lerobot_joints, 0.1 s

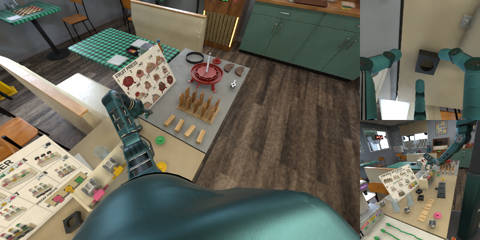R joints -7 41 69 -41 -99 -108, 607 -12 91, 2 -1 -100, -25 97 -1, 71, tips 0 -44 153, 38 22 153, -38 22 153. Torso joints 665. Base. Head -25 55. Camera 96 -31 749, 52 -24 -82, -42 -91 0
{"j1.pos": -6.6, "j2.pos": 40.7, "j3.pos": 69.4, "j4.pos": -40.8, "j5.pos": -99.2, "j6.pos": -108.3, "grip.pos": 48, "thumb_x.pos": 0.0, "thumb_y.pos": -43.9, "thumb_z.pos": 152.7, "index_x.pos": 38.0, "index_y.pos": 21.9, "index_z.pos": 153.0, "middle_x.pos": -37.9, "middle_y.pos": 21.9, "middle_z.pos": 152.9, "t1.pos": 664.9, "forward.pos": 0.0, "left.pos": 0.0, "turn_left.pos": 0.0, "pan.pos": -25.1, "tilt.pos": 54.9}

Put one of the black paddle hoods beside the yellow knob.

{"j1.pos": -8.8, "j2.pos": 47.1, "j3.pos": 54.0, "j4.pos": -40.8, "j5.pos": -99.3, "j6.pos": -95.5, "grip.pos": 52, "thumb_x.pos": 0.0, "thumb_y.pos": -48.9, "thumb_z.pos": 152.7, "index_x.pos": 42.0, "index_y.pos": 23.9, "index_z.pos": 153.0, "middle_x.pos": -41.9, "middle_y.pos": 23.9, "middle_z.pos": 152.9, "t1.pos": 664.9, "forward.pos": 0.0, "left.pos": 0.0, "turn_left.pos": 0.0, "pan.pos": -25.1, "tilt.pos": 54.9}
